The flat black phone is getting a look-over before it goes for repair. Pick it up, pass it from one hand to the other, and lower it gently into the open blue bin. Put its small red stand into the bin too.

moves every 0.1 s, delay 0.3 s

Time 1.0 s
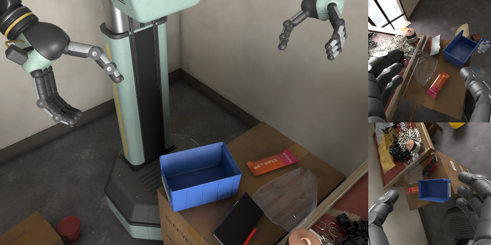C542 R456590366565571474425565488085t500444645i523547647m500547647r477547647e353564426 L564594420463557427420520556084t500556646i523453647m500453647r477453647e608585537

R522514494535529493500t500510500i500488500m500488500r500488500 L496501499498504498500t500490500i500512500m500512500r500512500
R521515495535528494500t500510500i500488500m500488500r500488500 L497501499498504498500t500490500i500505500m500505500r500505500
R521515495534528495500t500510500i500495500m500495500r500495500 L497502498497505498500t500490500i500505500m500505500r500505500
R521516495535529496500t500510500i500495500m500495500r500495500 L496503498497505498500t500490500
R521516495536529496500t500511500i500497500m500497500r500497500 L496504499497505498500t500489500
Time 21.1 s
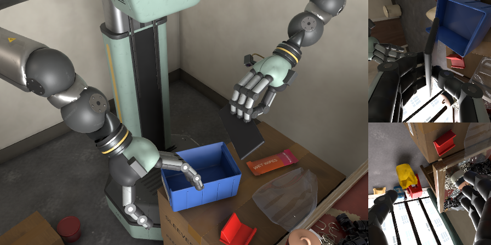C542 R487632343556580480575460553099t500441645i523557646m500557647r477558647e380558388 L526623395441563450567573512001t500511644i523491646m500491646r477492647e598589497

L487508498488524482500
L488507498489523483500
L488507498490524483500
L487508498490525483500
L488508498490524484500
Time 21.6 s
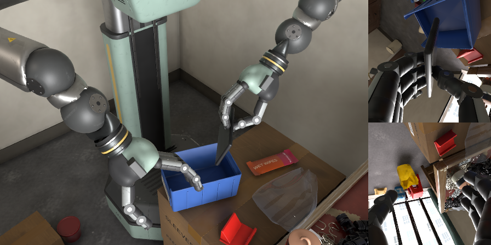C542 R487632343556580480575461553099t500441645i523557646m500557647r477558647e380558388 L519629393444573461583544465001t500511644i523491646m500491646r477492647e595582485

L489508499490524484500
L489507499491524483500t500473484i500517492r500519490
L490507498492524484500
L490506498492523485500
L492505499493519487500
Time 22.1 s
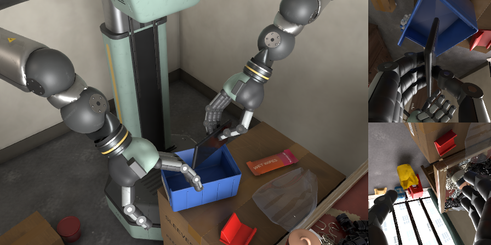C542 R487632343556580480575461553099t500441645i523557646m500557647r477558647e380558388 L512634392453583470565510425001t500511644i523491646m500491646r477492647e588573473

L494504500495516490500
L496503500496512493500
L497502500497508495500
L498500501498504497500
hold
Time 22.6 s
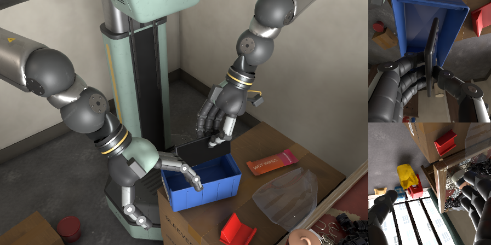C542 R487632343556580480575461553099t500441645i523557646m500557647r477558647e380558388 L508638390464590475532487406001t500511644i523491646m500491646r477492647e581567465

hold
L500498502500500500500
hold
L500499501
L500500501
L499506501500501500500
